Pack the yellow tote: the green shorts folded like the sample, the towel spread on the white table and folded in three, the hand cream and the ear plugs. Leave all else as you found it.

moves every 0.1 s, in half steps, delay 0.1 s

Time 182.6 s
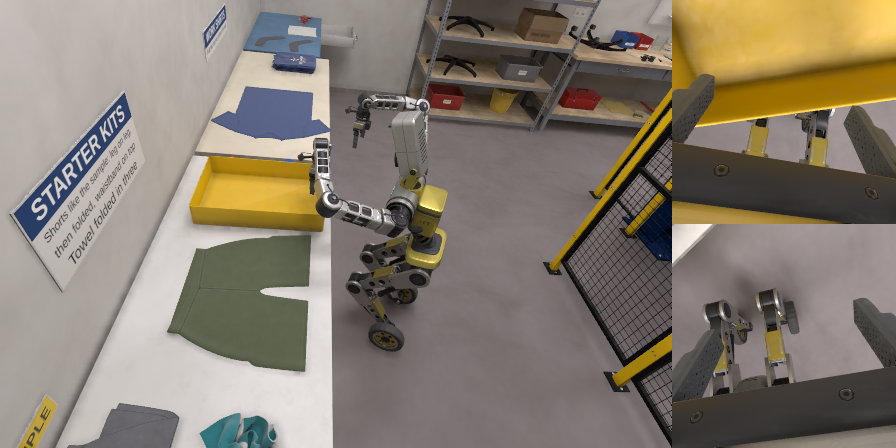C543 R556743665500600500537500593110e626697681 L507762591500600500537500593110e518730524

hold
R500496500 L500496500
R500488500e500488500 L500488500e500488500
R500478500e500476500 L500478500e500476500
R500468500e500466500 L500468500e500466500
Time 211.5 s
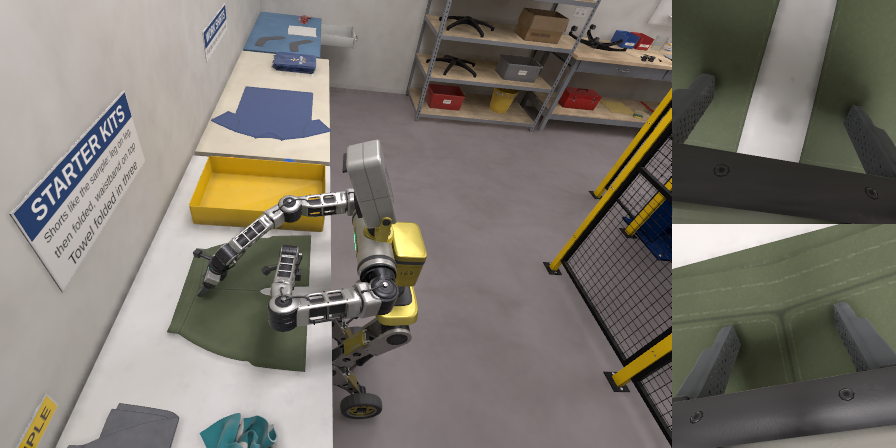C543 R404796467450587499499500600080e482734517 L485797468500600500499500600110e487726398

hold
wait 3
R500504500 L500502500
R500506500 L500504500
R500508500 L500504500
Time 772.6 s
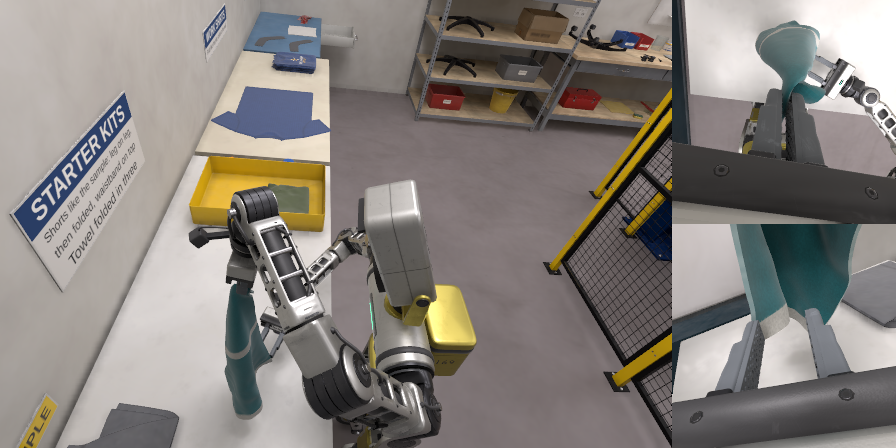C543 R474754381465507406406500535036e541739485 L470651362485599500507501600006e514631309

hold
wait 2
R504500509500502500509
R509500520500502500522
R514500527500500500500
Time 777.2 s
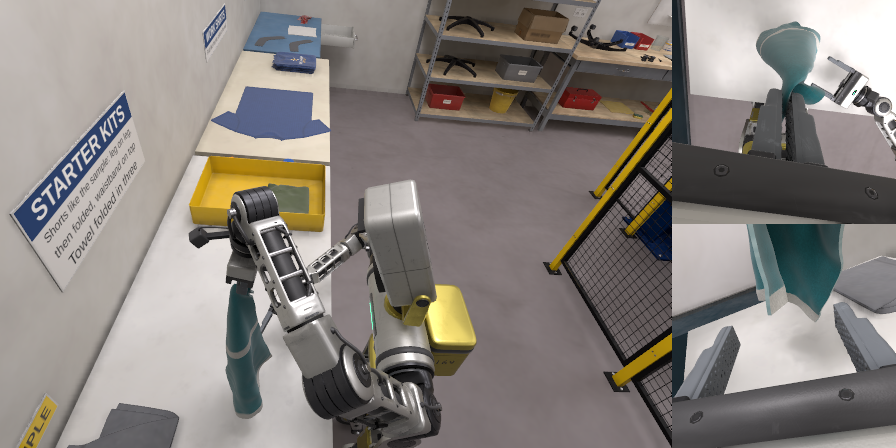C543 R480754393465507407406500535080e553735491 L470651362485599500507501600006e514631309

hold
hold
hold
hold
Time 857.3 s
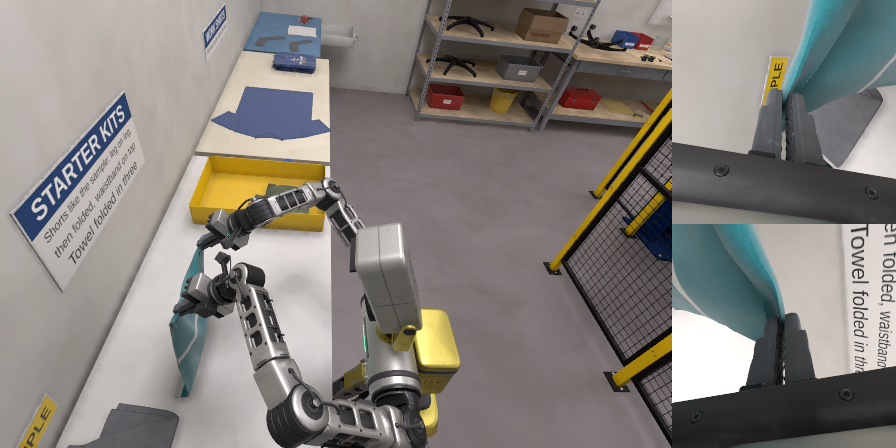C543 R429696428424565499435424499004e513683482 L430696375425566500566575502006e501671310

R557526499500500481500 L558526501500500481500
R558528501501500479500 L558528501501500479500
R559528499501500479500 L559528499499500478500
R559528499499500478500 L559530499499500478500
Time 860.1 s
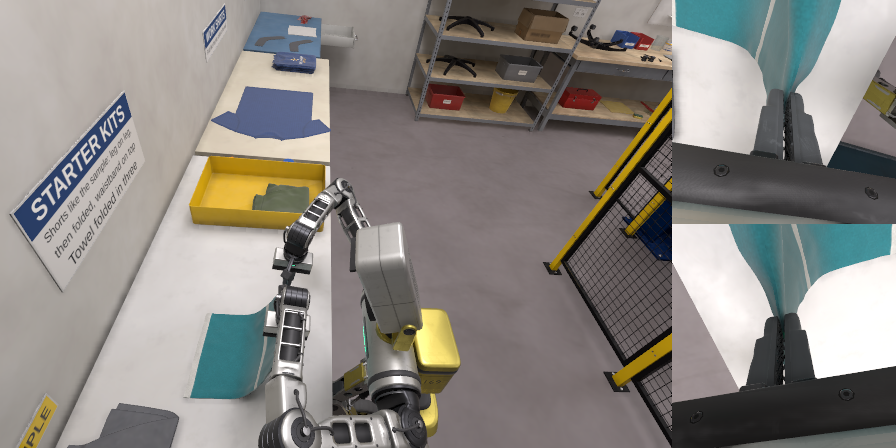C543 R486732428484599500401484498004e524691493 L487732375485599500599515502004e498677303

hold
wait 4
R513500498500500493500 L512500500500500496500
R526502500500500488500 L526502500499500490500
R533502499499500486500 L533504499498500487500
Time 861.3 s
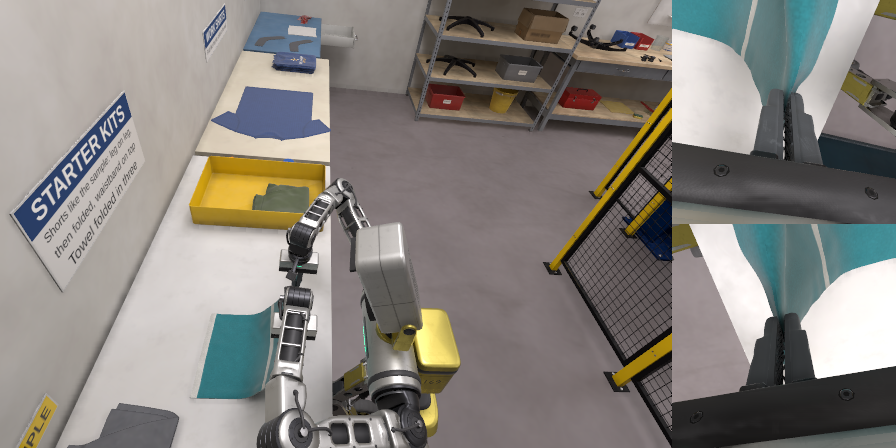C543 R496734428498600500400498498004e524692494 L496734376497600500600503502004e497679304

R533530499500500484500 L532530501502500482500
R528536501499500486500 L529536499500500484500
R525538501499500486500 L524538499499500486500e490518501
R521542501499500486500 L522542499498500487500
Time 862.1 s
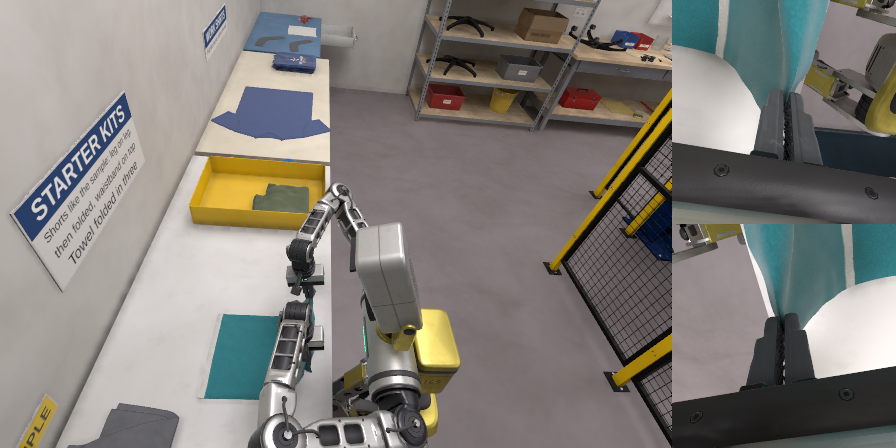C543 R506750428519598500402519498004e523698495 L506750376519598500598481502004e492690304

R503536499499500490500 L503538499501500491500
R501534498501500491500 L500536500501500491500
R502534501500500493500 L500532500500500493500
R502530501500500493500 L503530499500500493500
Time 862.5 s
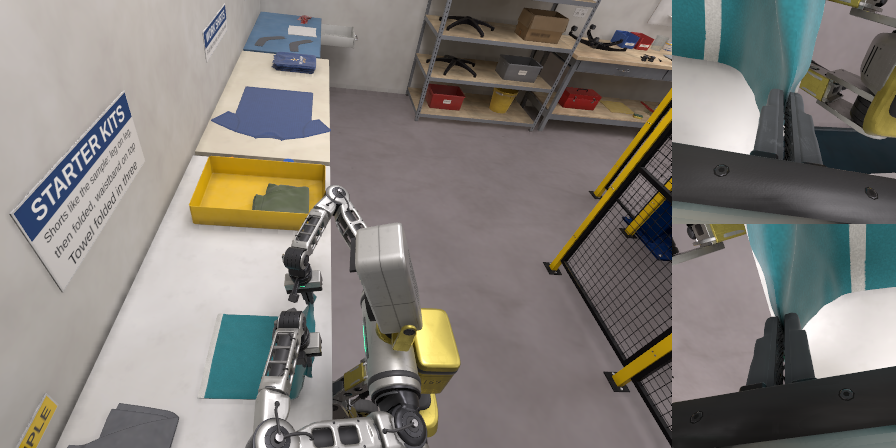C543 R506758428525597500403525498004e520701495 L507758376524597500597476502004e489696304

R502526501 L503526499500500493500e496512502
Le499504502
R500504500 L500504500
hold
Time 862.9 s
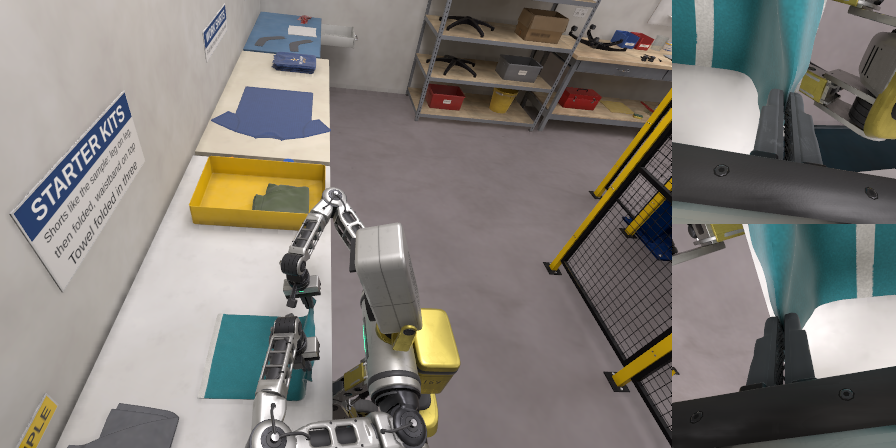C543 R506762428528596500404528498004e520703495 L507762376528596500596472502004e489698304

hold
hold
hold
hold
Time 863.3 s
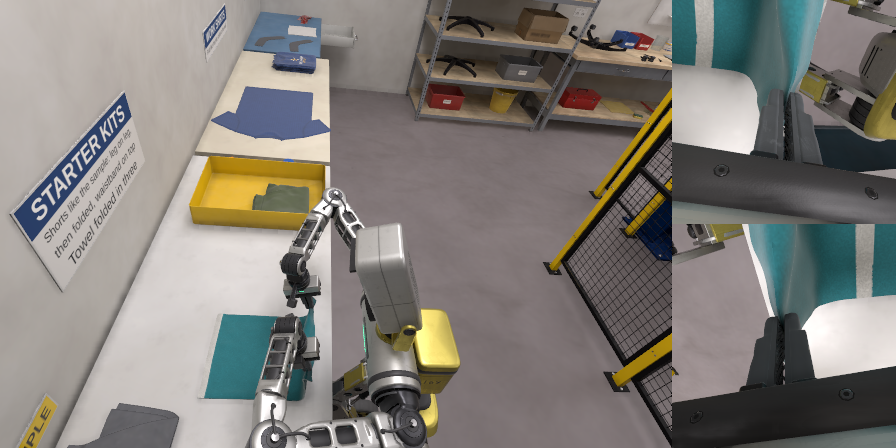C543 R506762428528596500404528498004e520703495 L507762376528596500596472502004e489698304

hold
hold
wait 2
R491508499500500496500 L492506502499500497500
R482516498501500491500 L483514501500500493500
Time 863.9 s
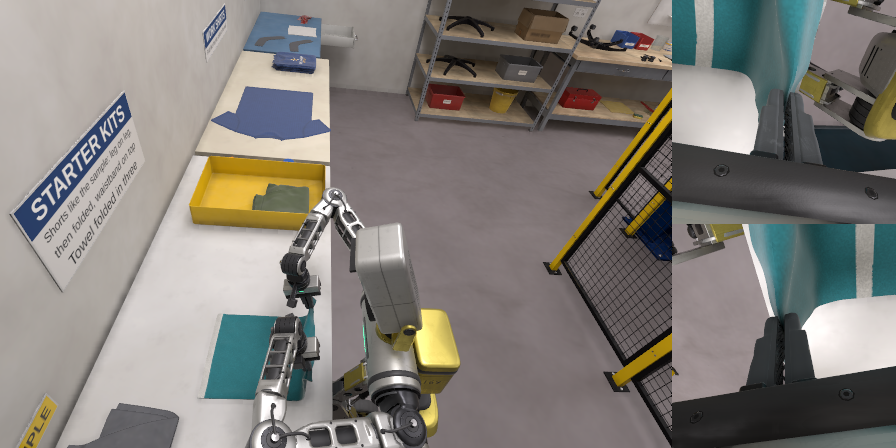C543 R506762428528596500404528498004e519703494 L507762376528596500596472502004e489698305

R477522500499500490500 L474522500501500491500
R474524500501500491500 L472524499501500491500
R471526501501500491500 L471524501501500491500
R467526501501500491500e472502481 L468526502501500491500
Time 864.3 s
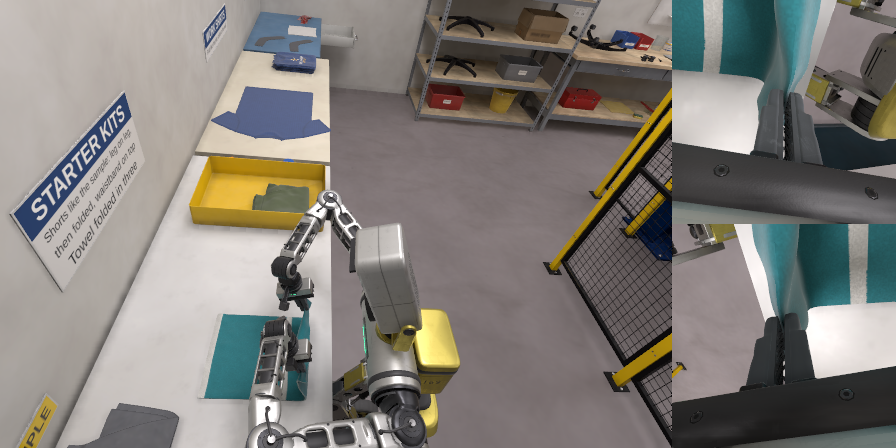C543 R501767428534594501406534498004e514705491 L502767376534594500594466502004e487704305

R465528500500500493500 L465528500501500491500
R462530500500500493500 L463530499500500493500
R462530500500500493500 L461530499500500493500
R462530500500500493500 L460530501500500493500
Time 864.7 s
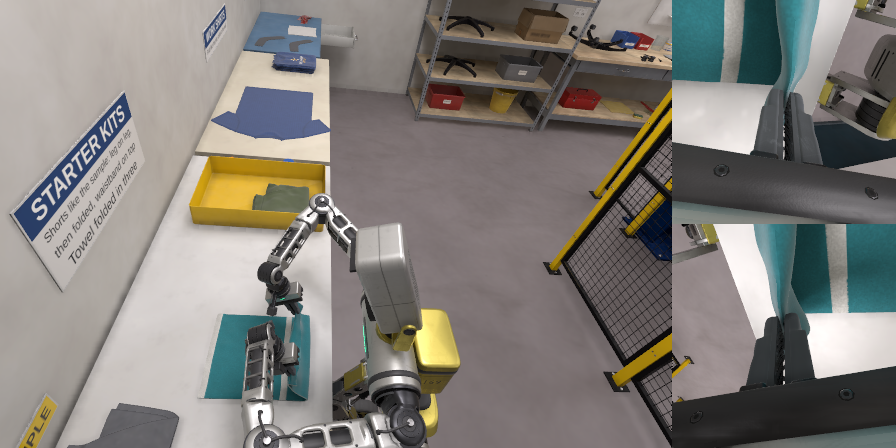C543 R493773428540592501408540498004e508706487 L494773376539592501592461502004e486710306

R462532500500500493500 L462532500500500493500
R465534500500500493500 L467534501499500495500
R469534500 L471534501500500496500e497516517
R474534500500500496500 L474534500500500496500e497518517
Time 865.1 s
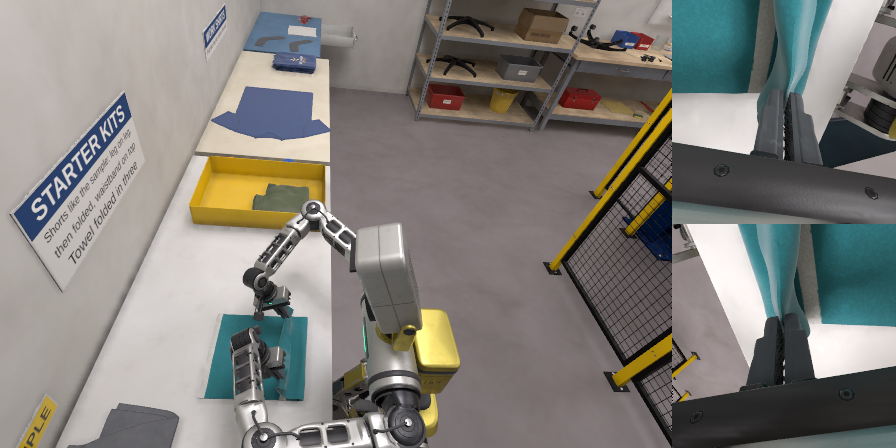C543 R486780428545589501411545498004e502710482 L486780376544590500590456502004e485715310

R478534501500500496500 L477534500500500496500
R481534500500500496500 L479534499500500496500
R484530500499500497500 L484530500500500496500
R487526499499500497500 L488526500
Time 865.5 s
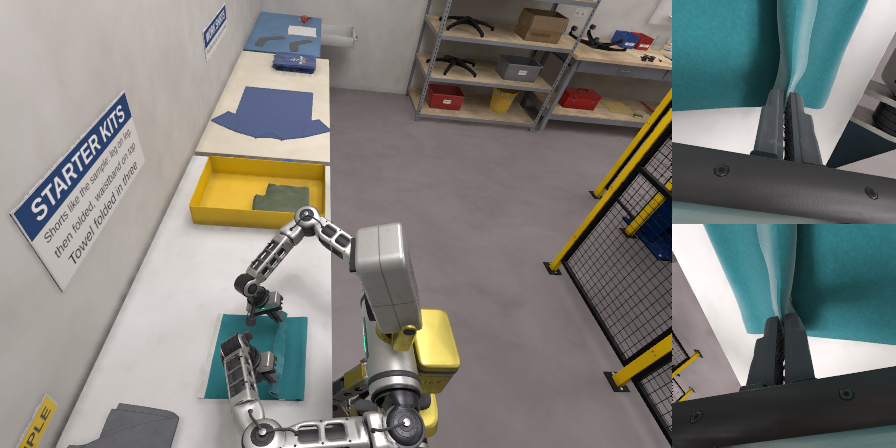C543 R481787428548588501412548498004e499714478 L481787375547588501588453502004e485720312

R493516500 L493516500
hold
L500500500
hold
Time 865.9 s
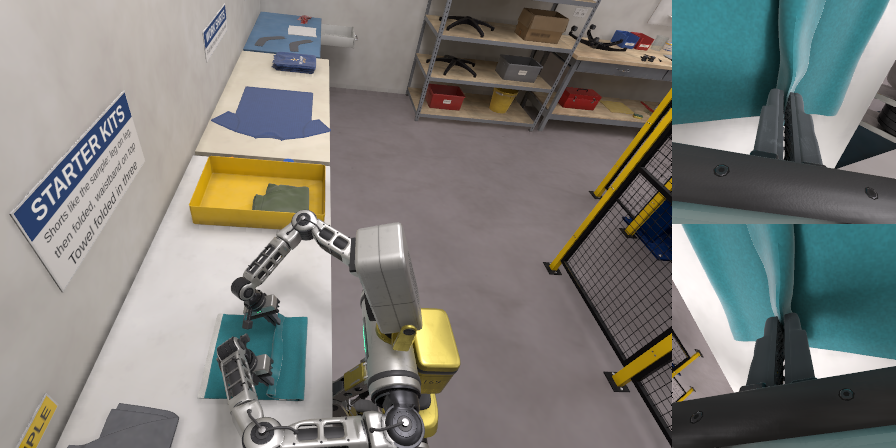C543 R480790428548588501412548498004e498715477 L480790375548588500588452502004e485722313

R500500500500500500514 L500500500500500500515
R500500500500500500510 L500500500500500500510
hold
hold
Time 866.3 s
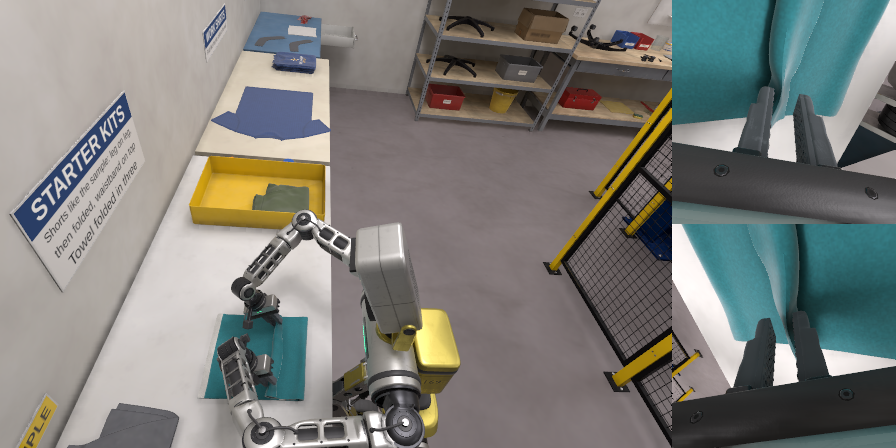C543 R480790428548588501412548498014e498715478 L480790375547588500588453502014e485722313

R498498499500500500503 L498498499500500500503
R493490500500500507500e502484501 L493492500500500504500
R486480501499500513507 L486482501501500510508
R480472502500500516500 L481474500501500514500
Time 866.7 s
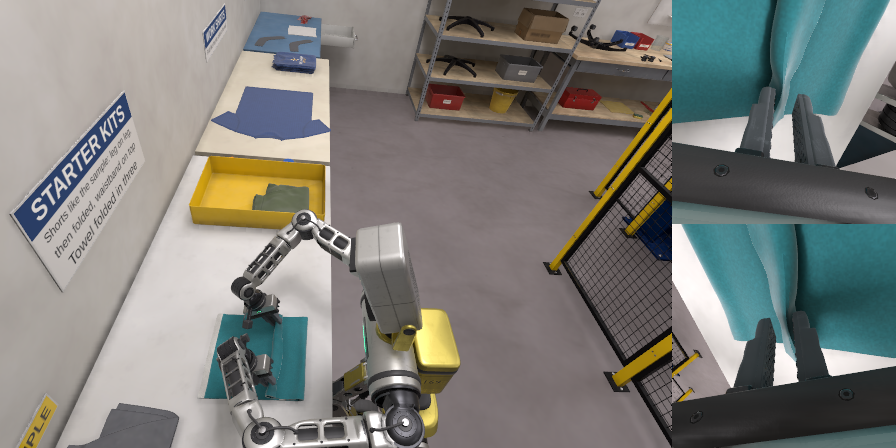C543 R478789428545589501411545498024e499713478 L479789375545589500589455502023e485720313

R478468501501500517507 L479468499498500518508
R477464500500500519500 L477464500500500519500
R475460499500500519507 L476460501500500519506e504458490
R471458501500500519500 L471458501500500519500e504458493
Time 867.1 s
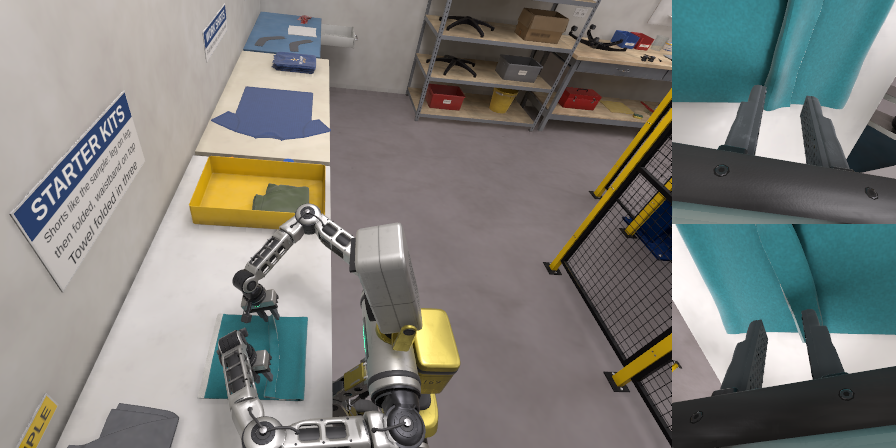C543 R474782428533594500406533498038e501708480 L474782375534594501594466502037e485713311

R467458501500500519506 L468456499499500521506e504460498
R462460500499500521500 L463460499499500521500
R461462499500500519500 L460464501500500519500
R460472501500500519500 L458472500501500517500
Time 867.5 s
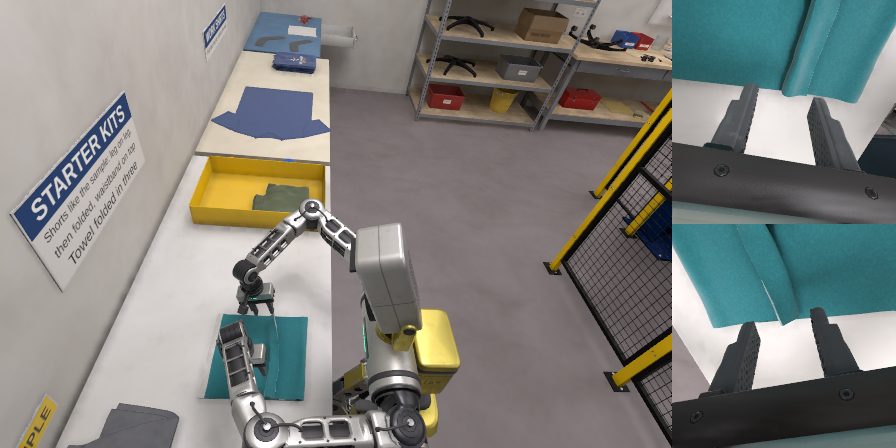C543 R466773428519598500402519498044e503704481 L467773375519598500598481502043e486706311

R458478500500500519500 L458478500501500517500
R458484500500500516500 L457482502501500517500
R458486500501500514500 L457486502500500516504
R460492501502500513500e491490488 L460490501499500513500
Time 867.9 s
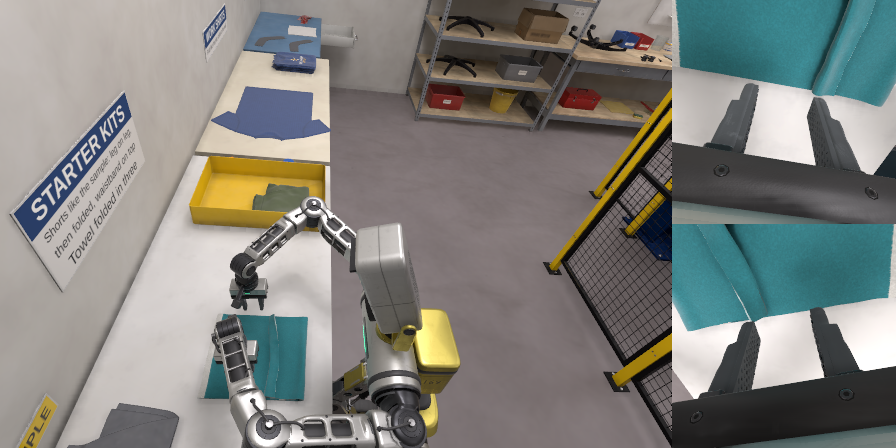C543 R457768428507600500400507498044e502703480 L458768375507600500600493502044e486703311

R464494501500500512500 L465494500500500512497
R479496499 L479498499
hold
hold
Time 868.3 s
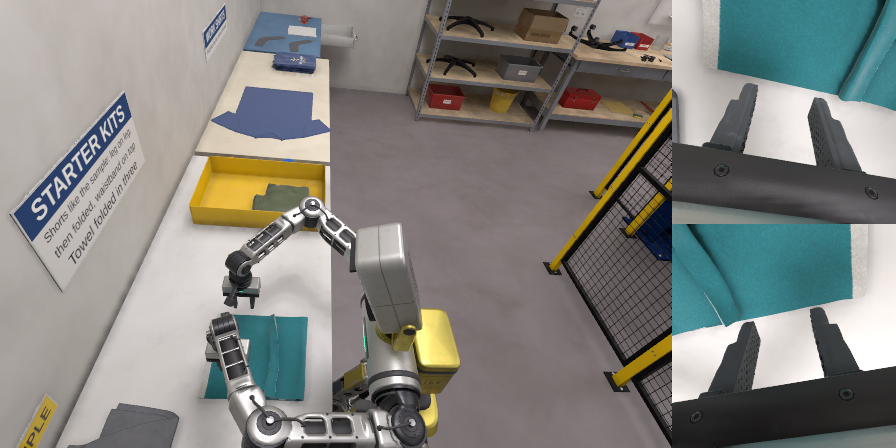C543 R451767428500600500400500498044e501702479 L452767375500600500600500502044e486703312

hold
hold
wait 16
R514506497501500505516 L513504501500500504516e504486493
R529510494501500510500 L529510502501500510500e505484484
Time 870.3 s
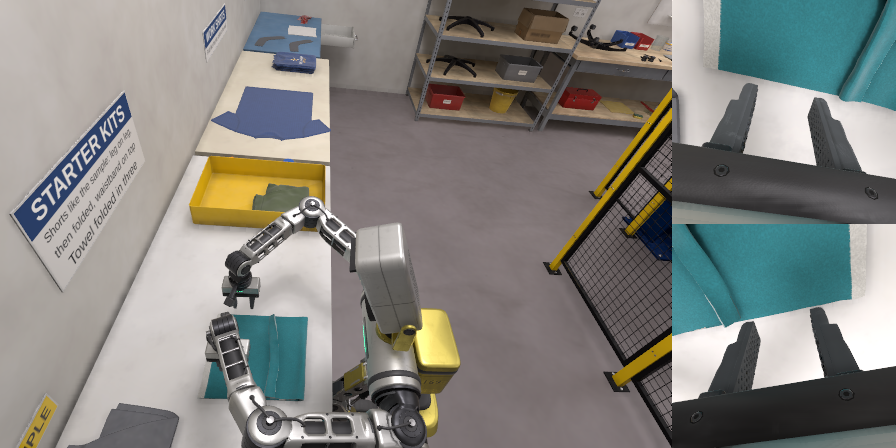C543 R452768428499600500400499498049e502702480 L453768375499600500600501502060e487702312

R539514493501500514500 L541512502501500514500
R543516491500502516500 L544516501500500516500
R548522487500502516500 L547520500500500516500
R551524486501500517500 L548524501500500516500
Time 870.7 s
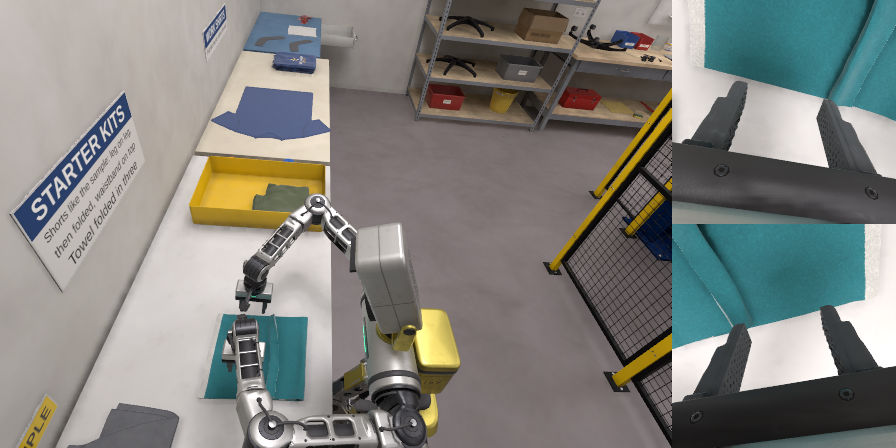C543 R462771426487599500401487499060e507703485 L462771376488599500599512502060e488699308

R550526484501500517500 L548526501500500516500
R549528481500500519500 L550528503500500519500
R550532476500500519500e502508504 L552530504501500522500e500488519
R551534475501500522500e491510495 L553532502501500522500
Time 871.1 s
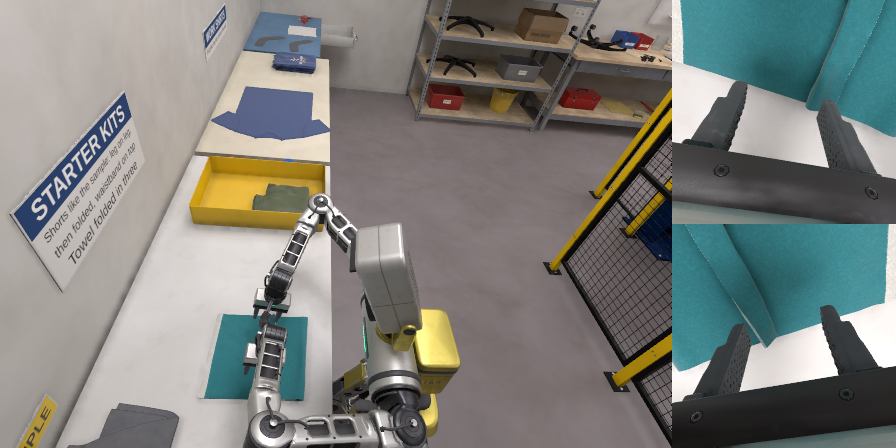C543 R473777422474596500404474499060e509705488 L473777376473596500596527502060e488697310

R547534473501500522500 L548534501500500519500
R541536476498500518500 L541536502500500516500
R527538483498500511500 L527538502500500512500
R513540494500500504500 L513540501
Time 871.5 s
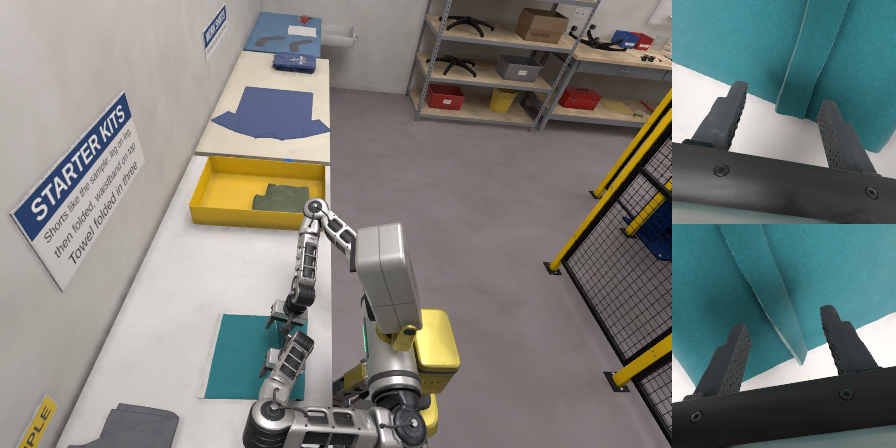C543 R481785417461592500408461499060e505710485 L482785377462592500592538502060e487699316

R504542498 L503542499
R500540500 L500540500
R499524502 L500524500
R500508500
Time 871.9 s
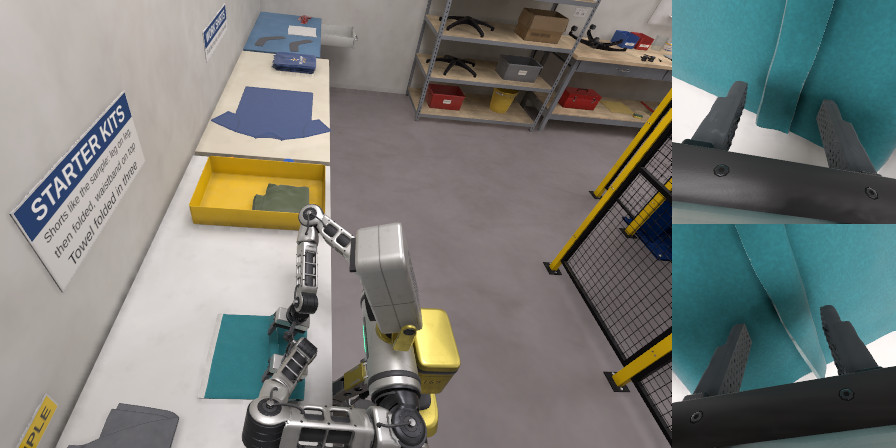C543 R482792417461592500408461499060e504714484 L482792377461592500592539502060e486704318

L500500500
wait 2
R493502500 L493502500499500502500
R486504501500498500500 L484504500
R481504500 L481504500
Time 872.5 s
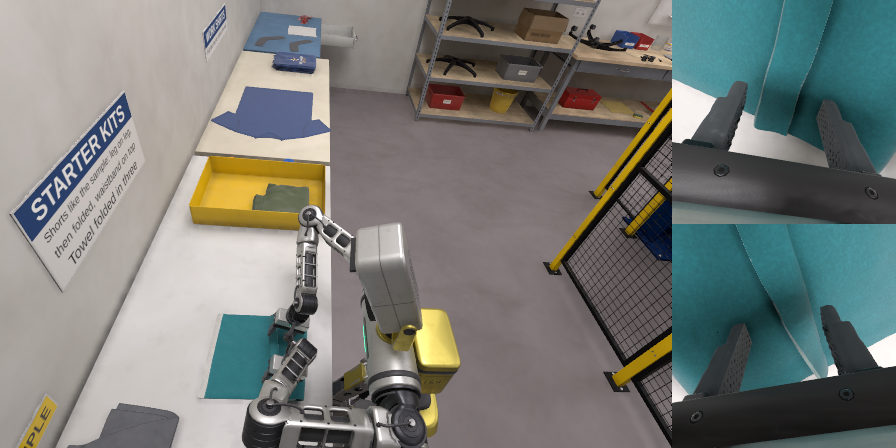C543 R481793417461592500408461498060e503714484 L481793377461592499592539502060e486705318

R479502499 L479504499500498500500
R478500498 L479502499
R477498500 L477500500501500498500e501492494
R476498501499500497500e498490496 L474498500
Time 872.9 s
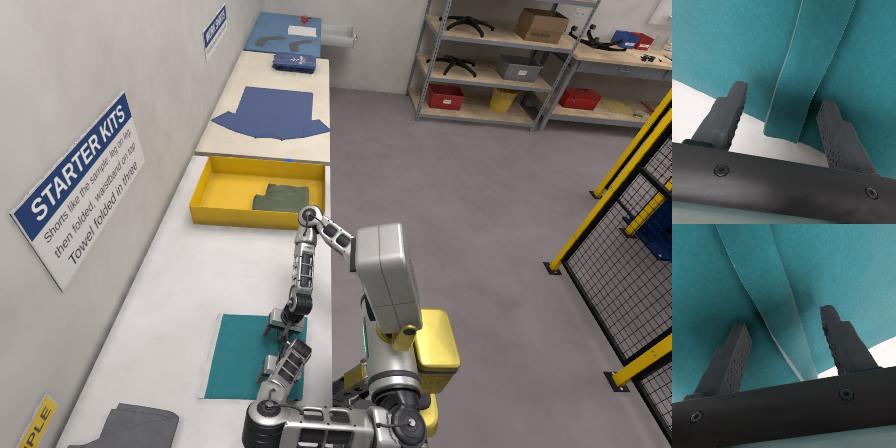C543 R476793417461592500408461498060e503714483 L477793377461592499592539502060e486704317

R474498500e496488495 L472498499499500497500
R472498499500500496500e494492494 L472498499500500496500
R471498501500500496500e494490494 L472498499500500496500
R471498501499500495500 L473498502499500495500
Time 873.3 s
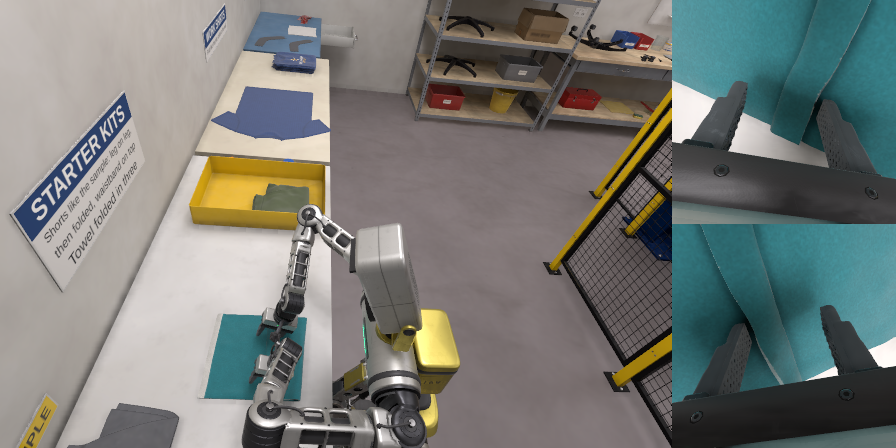C543 R471793417464593500407464498060e502712482 L471793377463593500593537502060e486704315

R471496501500500493500 L472498499500500493500
R471496498501500491500 L471496501501500491500
R471498498501500491500 L469496500501500491500
R471498501499500490500 L471498501499500490500
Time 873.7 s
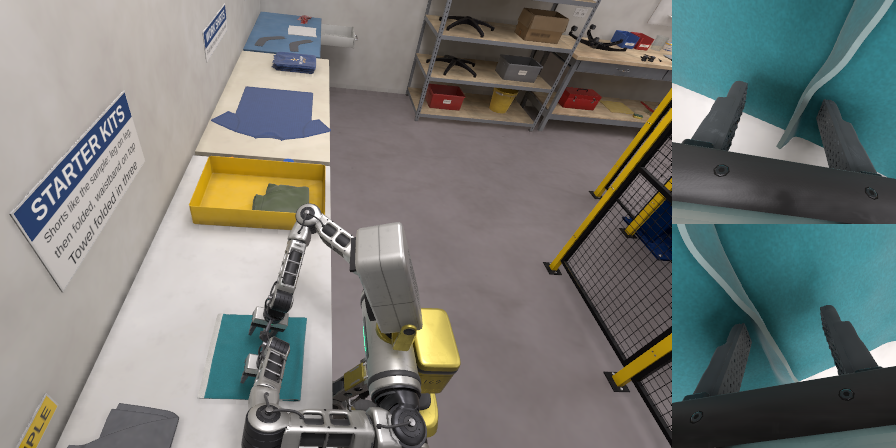C543 R464792416469595500405469498060e500710479 L465792377469595499595531502060e486705314

R471496501499500490503 L472498499500500488503
R472494499500500488500 L472496499500500488500
R473494498500500488493 L472492499499500490495
R474490500499500490500 L474488500499500490500
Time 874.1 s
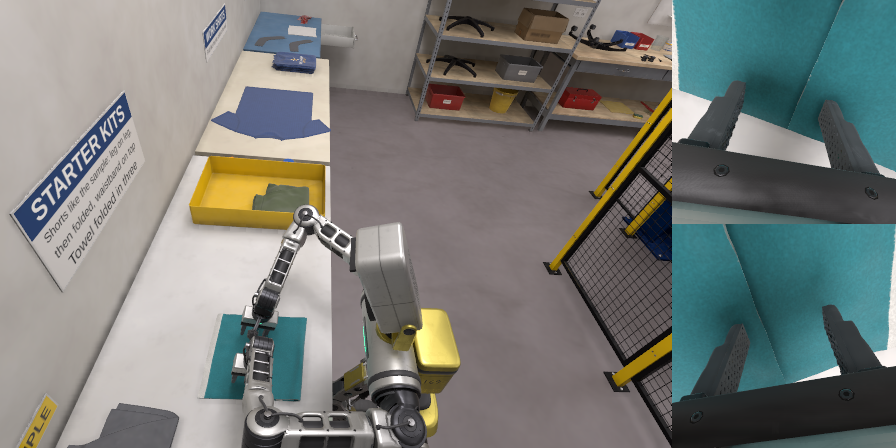C543 R458791416477597500403477498063e498710477 L458791376477597499597523502062e486707314

R479486504501500491500 L478486501501500491500
R484484504501500491500 L484484500501500491500
R487482506500500493497 L487482499500500493496
R489480507500500493500 L488480500501500494500
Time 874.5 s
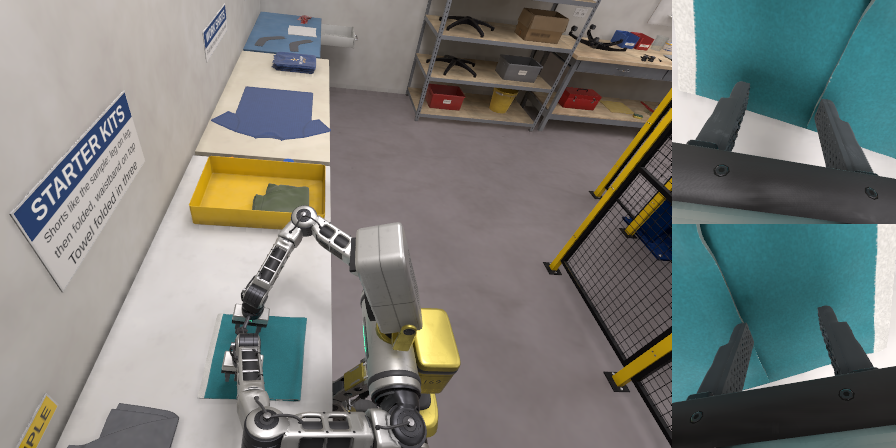C543 R454788417484599500401484498053e497709475 L454788376484599499599516502052e485707313

R490478508500500493500 L491480499501500494500
R493480507 L492480498499500495500
R495480509500500496497 L492480498498500496500
R498480508 L496480500499500497500
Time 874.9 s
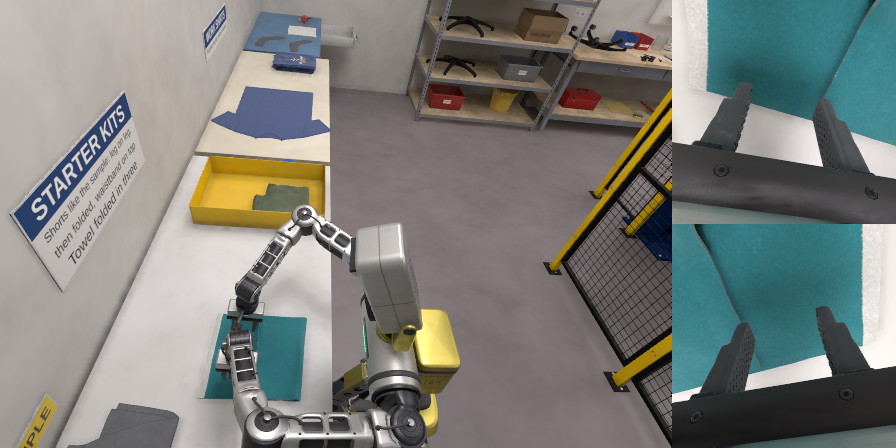C543 R452784419488599500401488498050e497707476 L452784376488599499599512502053e486706313

R497482505499500497500 L499482497501500498503
R500490504 L499488497501500498500
L500496500501500498495e501492503
hold
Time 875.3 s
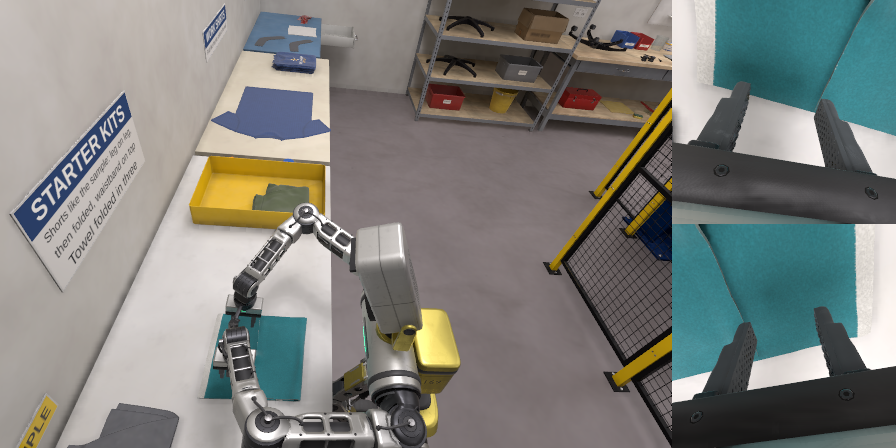C543 R452781420490599499401490498050e498706476 L452781376490599500599510502056e486705313

R500500500
hold
hold
R488500509501500498494 L487502499499500497494
R476502516500500496500e494498491 L476502497
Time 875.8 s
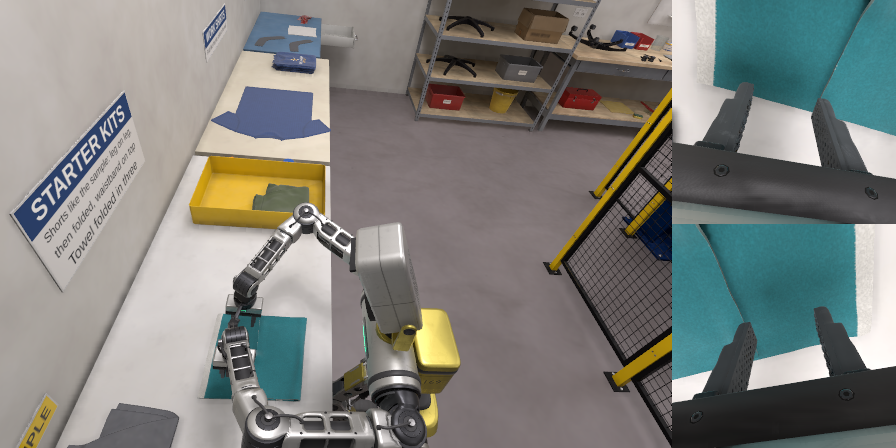C543 R451781420490599500401490498048e498706476 L452781376490599500599510502044e486705313

R467506520500500493500 L468504499499500495500
R466506521501500494500 L466506498500500493500
R465508523501500494500 L466510498500500493500
R464512520501500494500 L463512499500500496500
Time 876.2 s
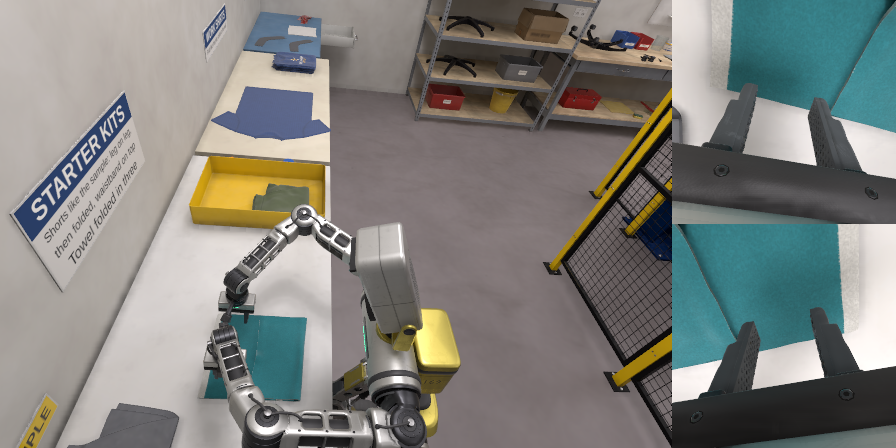C543 R444782424494600500400494498044e496708473 L445782375495600499600505502045e485709317

R464516520500502496500 L465514500500500496500
R465518519500502496500 L464518497500500496500
R467526515500500496500 L466526498500500496500
R469534512 L468534499499500497500
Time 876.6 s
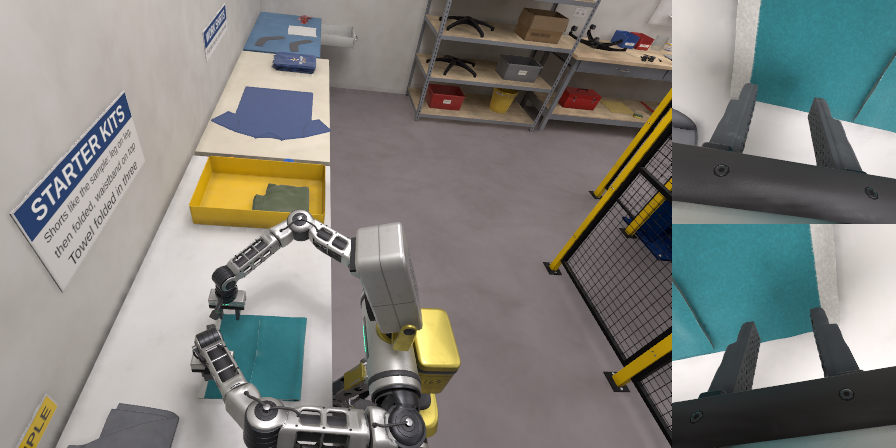C543 R437785428499600501400499498044e492712469 L437786374499600500600501502045e485715323

R479538508499500497500 L478538501
R491538504 L490538501500500500500
R497534501 L497534501
R498530499e498508496 L498530499
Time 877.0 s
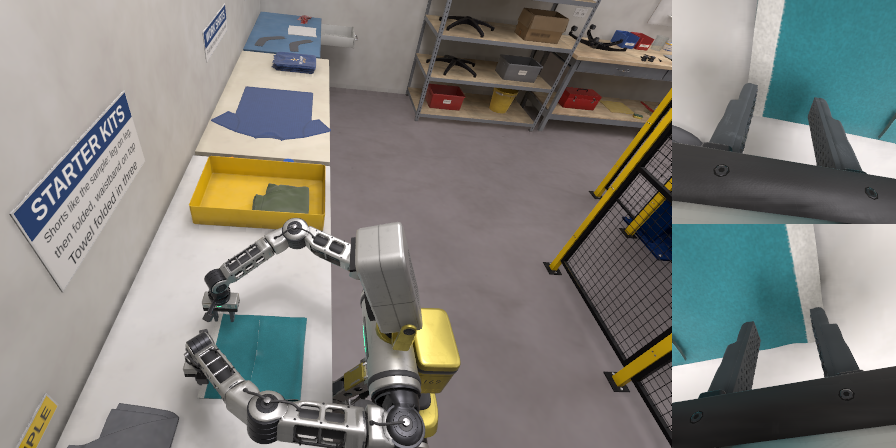C543 R433794429501600500400501498044e491717466 L434794374500600500600500502045e485721327

R500518500 L498518499
hold
L502500501
hold
